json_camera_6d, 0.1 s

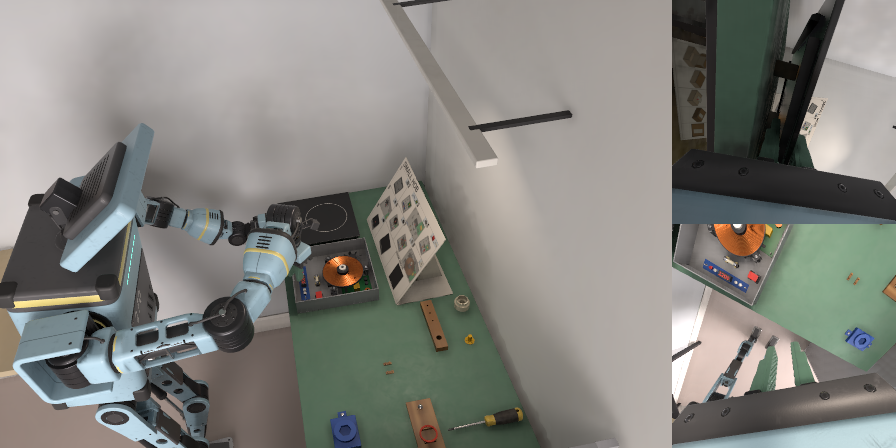R -111 137 1539, 9 72 68, 78 37 -50, 20. L -164 -1 2100, 98 -17 7, -8 -73 -68, 12. Base. Camera 1454, -8 -72 -68
{"right": {"position": [-0.111, 0.137, 1.539], "rotation": [0.613, -0.583, 0.533, 0.784, 0.368, -0.499], "gripper": 0.020}, "left": {"position": [-0.164, -0.001, 2.100], "rotation": [-0.166, -0.659, 0.734, -0.084, -0.732, -0.676], "gripper": 0.012}, "base": [0.000, 0.000, 0.000]}

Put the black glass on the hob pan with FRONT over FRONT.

{"right": {"position": [-0.111, 0.137, 1.539], "rotation": [0.613, -0.583, 0.533, 0.784, 0.368, -0.499], "gripper": 0.020}, "left": {"position": [-0.165, -0.001, 2.099], "rotation": [-0.166, -0.652, 0.740, -0.087, -0.738, -0.670], "gripper": 0.000}, "base": [0.000, 0.000, 0.000]}
